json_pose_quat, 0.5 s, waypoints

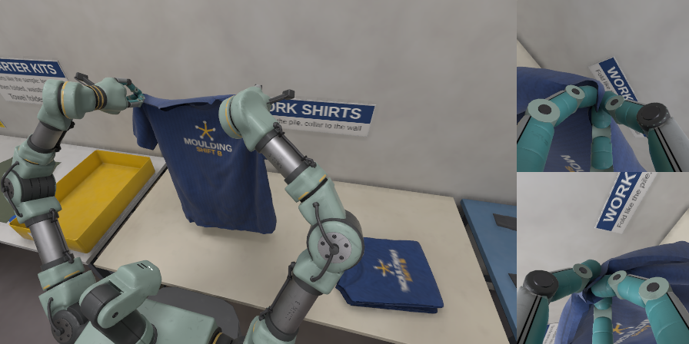R 551 -123 709, 91 16 -38, -39 11 -91, 8, tips 0 -11 148, -6 1 137, -16 9 148. L 548 251 709, 93 1 -38, 38 0 93, 0, tips 0 4 147, 11 -7 149, -5 -5 148. Base. Camera -83 -312 1045, 72 22 -66, 26 -97 -4
{"right": {"position": [0.551, -0.123, 0.709], "rotation": [0.458, -0.587, 0.586, -0.320], "gripper": 0.008, "thumb": [0.000, -0.011, 0.148], "index": [-0.006, 0.001, 0.137], "middle": [-0.016, 0.009, 0.148]}, "left": {"position": [0.548, 0.251, 0.709], "rotation": [0.393, 0.585, 0.588, 0.396], "gripper": 0.000, "thumb": [0.000, 0.004, 0.147], "index": [0.011, -0.007, 0.149], "middle": [-0.005, -0.005, 0.148]}, "base": [0.000, 0.000, 0.000]}

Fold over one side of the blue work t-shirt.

{"right": {"position": [0.523, -0.123, 0.739], "rotation": [0.461, -0.586, 0.585, -0.320], "gripper": 0.000, "thumb": [0.000, 0.000, 0.143], "index": [-0.007, -0.004, 0.136], "middle": [-0.006, 0.003, 0.143]}, "left": {"position": [0.521, 0.252, 0.740], "rotation": [0.395, 0.585, 0.587, 0.398], "gripper": 0.041, "thumb": [0.000, -0.024, 0.127], "index": [-0.025, 0.015, 0.118], "middle": [0.027, 0.016, 0.116]}}
